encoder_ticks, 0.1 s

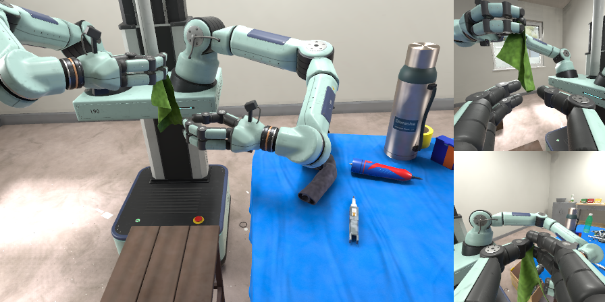R joints -2 65 35 62 -5 108 -43, 522 175 1054, -68 72 -14, 73 68 -9, 0, tips 0 -4 175, 15 3 177, -15 5 178. L joints -116 -77 -113 80 -35 112 -51, 521 241 900, -30 -95 9, -95 30 0, 28, tips 0 26 176, 15 -25 178, -15 -24 178. Torso joints 403. Camera 1281 391 1277, -85 -8 -52, -6 100 -7
2022,2785,2445,2755,1997,3274,1554,0,0,-4,175,15,3,177,-15,5,178,725,1171,767,2963,1654,3324,1470,28,0,26,176,15,-25,178,-15,-24,178,403

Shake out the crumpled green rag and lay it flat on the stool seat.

2022,2784,2445,2756,1997,3274,1554,0,0,21,160,15,-18,166,-15,-17,166,732,1175,770,3003,1678,3278,1494,29,0,26,177,15,-25,178,-15,-25,178,403
